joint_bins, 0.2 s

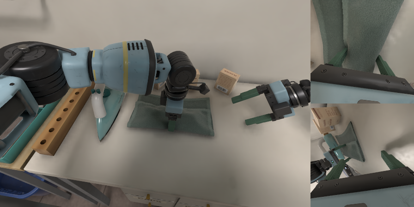R joints 100 56 -78 86 -54 66 -157, 554 -230 887, 0 75 -66, -10 -65 -75, 108. L joints 117 9 -99 80 90 -81 -19, 528 0 841, 0 0 -100, -100 0 0, 85. Torso joints 380. Base. Head 9 49. Camera 201 12 1280, 65 10 -75, 15 -99 0

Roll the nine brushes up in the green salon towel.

128 128 128 128 128 128 128 251 128 128 128 130 128 128 130 186 128 128 128 128 128 128
